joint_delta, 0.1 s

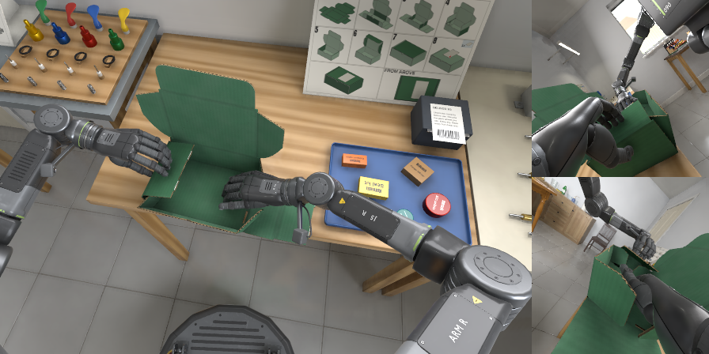R joints 62 50 -86 98 -51 28 109, 432 -73 800, 5 42 -91, 21 88 42, 0, tips 56 104 74, 21 88 126, 8 90 127, -12 91 122, -32 97 106. L joints 47 32 -35 69 118 -88 -83, 476 126 881, -12 -58 -81, 17 79 -59, 46, tips 15 -16 124, 21 -77 125, 4 -77 125, -13 -78 122, -27 -80 109. Torso joints 270. Base. Camera 134 -151 1528, 46 3 -89, 4 -100 -1

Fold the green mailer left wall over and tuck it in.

R484498509494512498490500t500500500i500500500m494497498r500500500l500501499 L496500502499501504501485t501486498i500508499m500503500r500503500l500503500 B500500500
